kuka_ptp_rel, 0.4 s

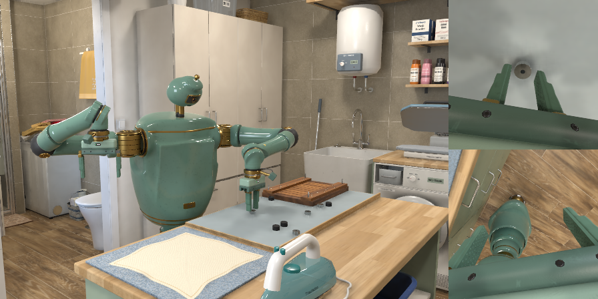R joints 100 102 -59 133 -127 147 -174, 267 -420 212, 0 0 -100, -50 -87 0, 110. L joints 102 34 -99 113 119 -98 122, 439 120 41, 0 0 -100, 24 -97 0, 35. Torso joints 287. Base. Camera 1646 -877 497, -81 58 -14, 58 81 0

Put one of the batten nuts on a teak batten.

L: PTP_REL {A1 -1.53, A2 -0.02, A3 -0.40, A4 -0.30, A5 -2.03, A6 0.93, A7 -0.44}
